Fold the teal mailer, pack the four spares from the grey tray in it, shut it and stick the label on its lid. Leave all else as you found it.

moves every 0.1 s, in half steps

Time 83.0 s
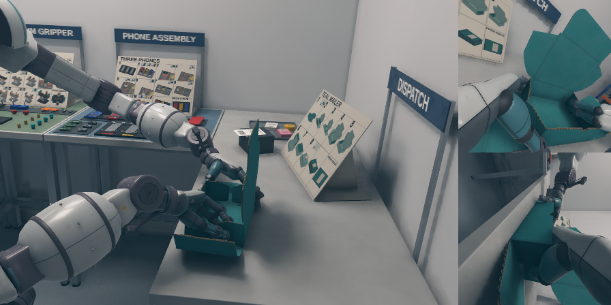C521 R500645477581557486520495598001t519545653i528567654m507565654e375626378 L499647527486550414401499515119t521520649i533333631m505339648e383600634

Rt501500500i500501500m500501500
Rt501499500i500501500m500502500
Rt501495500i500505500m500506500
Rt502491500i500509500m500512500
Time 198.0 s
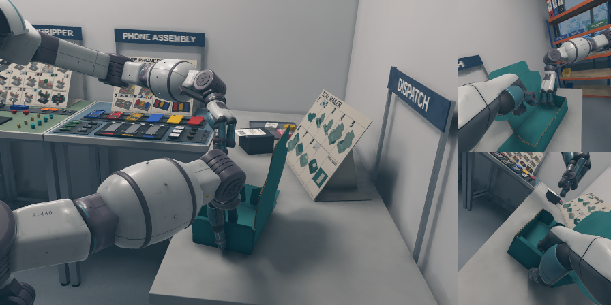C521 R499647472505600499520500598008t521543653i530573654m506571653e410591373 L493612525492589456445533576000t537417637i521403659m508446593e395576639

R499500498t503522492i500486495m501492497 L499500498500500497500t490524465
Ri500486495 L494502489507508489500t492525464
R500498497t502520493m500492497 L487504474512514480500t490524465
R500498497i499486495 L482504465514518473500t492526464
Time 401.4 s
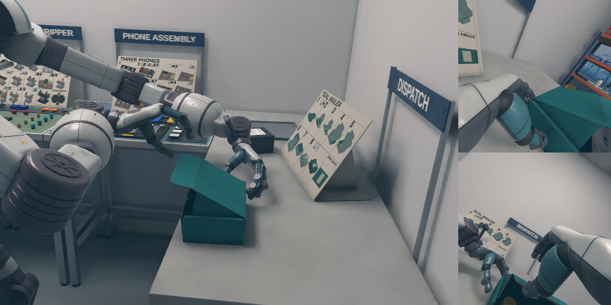C521 R467602525576564497564423497059t521511654i530590655m506591654e421588412 L508641534454553428416500554085t521495653i530390654m506389654e410589630

R455538493498500481500t500511500e463562496
R458538493498500481500t500511500e454568494
R460538492499500480500t500505499i500496499m500498499e448568493
R462534492500500482500t500501500i500501500m499500500e450562492
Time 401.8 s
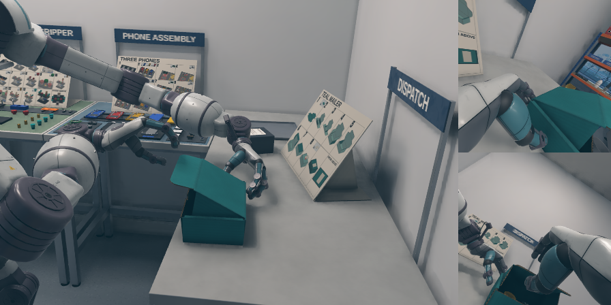C521 R458610523585553496553415498046t521523653i529589654m506590654e412602411 L508640534454553428416500554085t521495653i530390654m506389654e410589630

R476524496t500502500i500501500m500501500e467540494
R494508499499500496500
hold
R500502500
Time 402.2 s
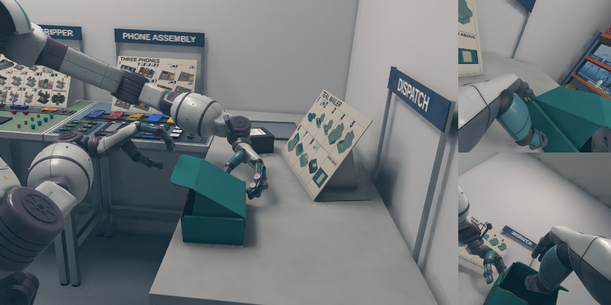C521 R455612523587549496549413498045t521525653i530590655m506591654e408607410 L508641534454553428416500554085t521495653i530390654m506389654e410589630

hold
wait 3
R500500500
hold
hold
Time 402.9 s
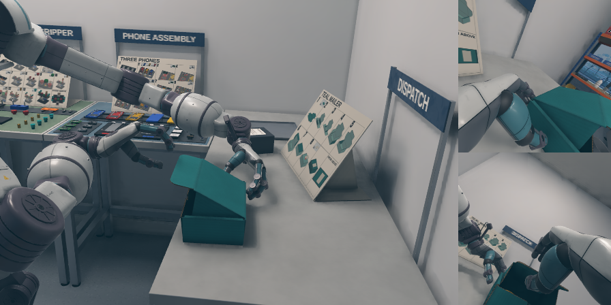C521 R455612522587549496549413498045t521525653i530590655m506591654e408607410 L508641534454553428416500554085t521495653i530390654m506389654e410590630

R514504499t500504500i500497500m500497500e486512496
R532508498500500497500t500505500i500495500m500496500e475522492
R539512497t500505500m500496500e482514491
R539510497500500497500t500505500i500496500m500496500e498500494
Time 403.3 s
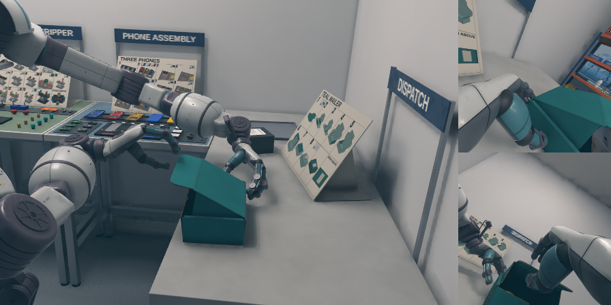C521 R459613522588548496548412498038t522529653i529586655m506588654e405609409 L508641534454553428416500554085t521495653i530390654m506389654e410590630

R539510497t500501500i500499500m500501500e505492496
R537510498500500497500t500506498i500495499m500498499
R523504499t500501500i500499500m500499500
Rt500501500m500500501
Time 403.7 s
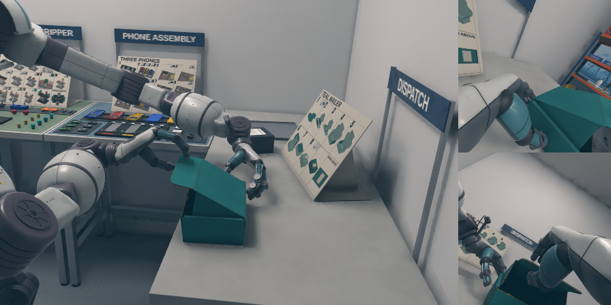C521 R467615522588547496546411498029t522534653i529582654m506585654e406608409 L508641534454553428416500554085t521495653i530390654m506389654e410589630

Rt500506499i500497499m500499500
Rt500499500i500501500m500499500
Rt499500500i500499500
Rt500498501i500502501
Rt500503500i500497500m500496500
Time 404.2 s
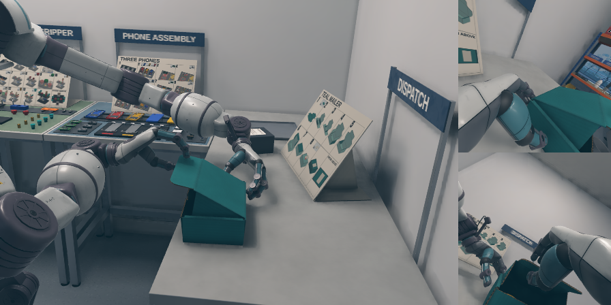C521 R467615522588547496546411498028t521535653i529582654m506585654e406608409 L508641534454553428416500554085t521495653i530390654m506389654e410589630

Ri500496500
Rt500504500i500495500m500495500
Ri500496500m500495500
Rt500503500i500496500m500495500
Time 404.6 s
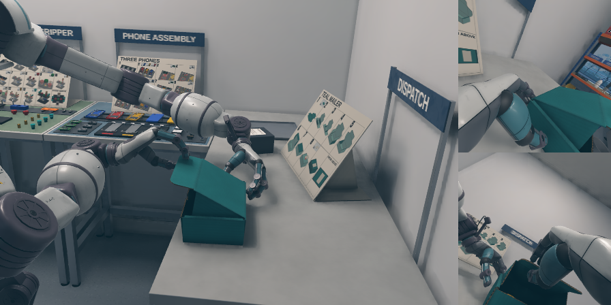C521 R467615522588547496546411498019t522539653i529577654m506579654e406608409 L508641534454553428416500554085t521495653i530390654m506389654e410589630

Rt500503500i500496500m500495500
Rt500503500i500496500m500495500
Rt500503500i500495500m500495500
Rt500503500i500495500m500495500
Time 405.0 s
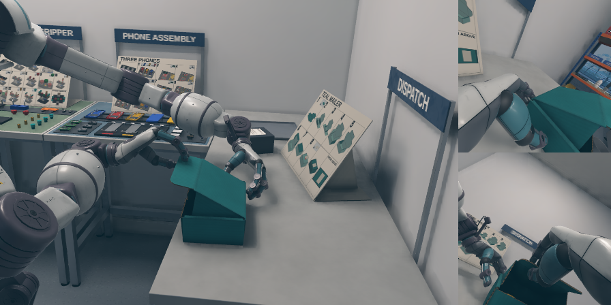C521 R467615522588547496546411498010t522542653i529572655m506572654e406608409 L508641534454553428416500554085t521495653i530390654m506389654e410589630

Rt500504500i500497500m500495500
Ri500501500m500495500
Rt499504500m500499500
Rt499504500m500501499
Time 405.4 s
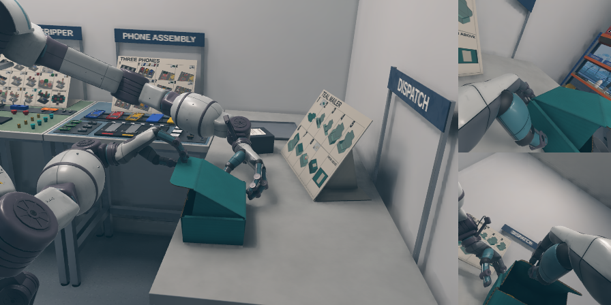C521 R467615522588546496546411498004t522545653i529570655m506569655e406608409 L508641534454553428416500554085t521495653i530390654m506389654e410589630

Rt501508497i500493498m500496498
Rt502516493i500486495m500491496
Rt503523490i500482493m501488495
Ri500485494
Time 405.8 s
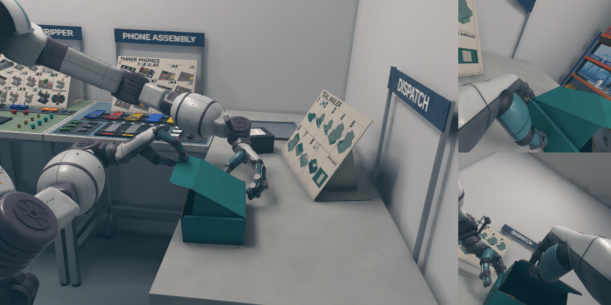C521 R467615522589546496546411498000t522548652i530567654m506568654e406608409 L508641534454553428416500554085t521495653i530390654m506389654e410589630

Ri499486494
Rm500491496
hold
hold
R506496501500500490500
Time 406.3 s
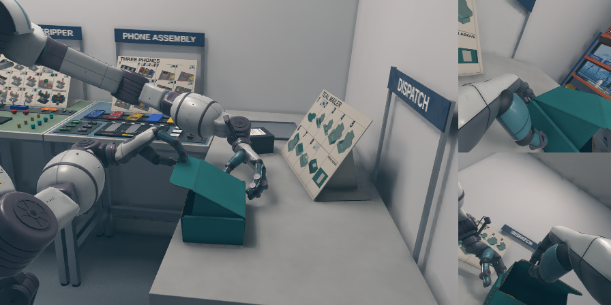C521 R467615522589546496546411498000t522548652i529567654m506568654e406608409 L508641534454553428416500554085t521495653i530390654m506389654e410590630

R511490501498500478500
R517490499500500474500
R520492496500500474500e510490502
R523496497498500476500
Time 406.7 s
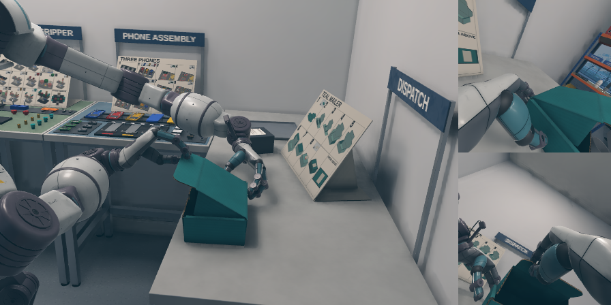C521 R470612521595531496531405498000t522550652i529567654m506568654e407608409 L508641534455553428416500554086t521495653i529387654m506389654e410589630

R526500497499500477500
R524510498499500477500 Li501505501
R524516501498500476500
R524522501498500476500e508504519 Li502509501
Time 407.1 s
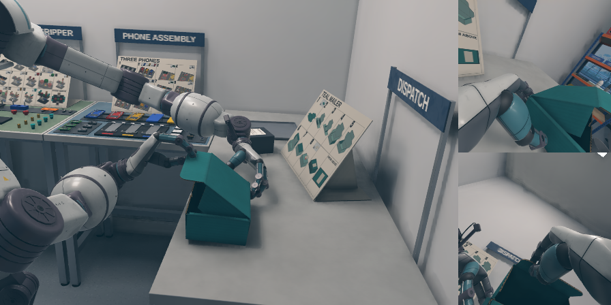C521 R474612521599513495513401500000t522550652i529567654m506568654e408608411 L509641534455553428415500553088t521495653i529383654m506389654e410589630

R523526499500500474500e505506522 Li502511501
R523530499499500473500e492522522 Li502512501
R522530498499500473500e481534521 Li501513501
R519526498499500480500e485526520 Li502514501
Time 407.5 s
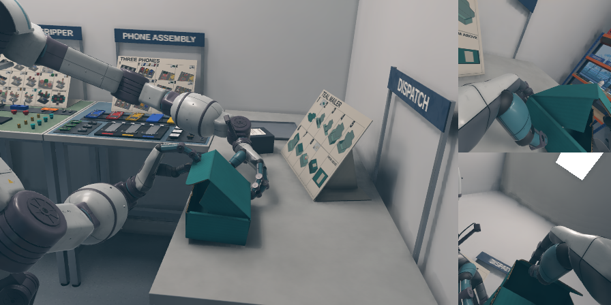C521 R478616521600492495492400500000t522548652i529567654m506568654e406612416 L509641534455553428415500553088t521495653i529384654m506389654e410589630

R517518499500500487500 Li502515501
R514512499501500494500 L495500497i502516501
Li502516501
Li501517501
